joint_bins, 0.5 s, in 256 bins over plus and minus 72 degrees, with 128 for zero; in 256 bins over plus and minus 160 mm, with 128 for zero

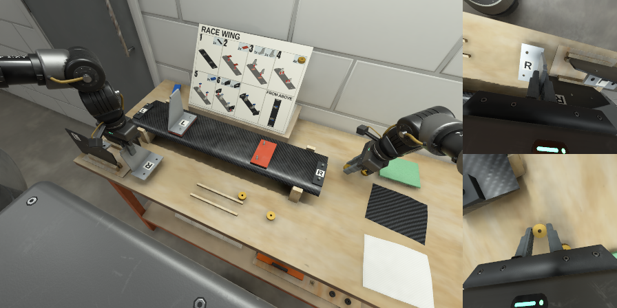R joints 82 8 -120 38 -46 32 -127, 688 -145 47, 5 34 -94, 99 -14 1, 27. L joints 103 77 -121 111 -72 -4 123, 376 525 122, 0 0 -100, -1 100 0, 6. Torso joints 809. Base. Head 26 52. Camera 118 33 678, 55 27 -79, 44 -90 0

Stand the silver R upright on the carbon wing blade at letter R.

129 129 129 131 127 127 128 0 129 129 129 129 126 129 129 0 128 128 128 128 128 128
